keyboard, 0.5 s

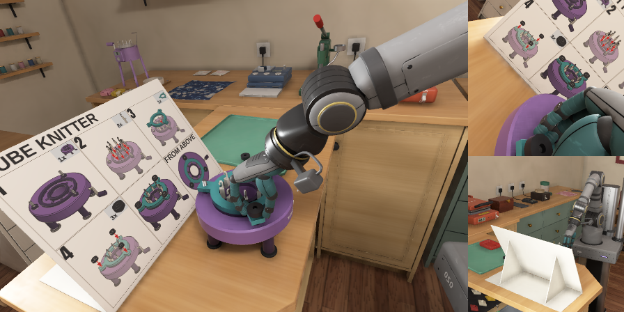R 0 306 328, 0 100 0, -91 0 41, 24, tips 13 19 105, 18 55 106, 3 56 106. Base. Camera 425, -6 52 85, 99 11 0

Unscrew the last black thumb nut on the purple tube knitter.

> d1 f1 q33 x19 thumb 2 18 -5 index -1 -10 -4 middle 0 -7 -3
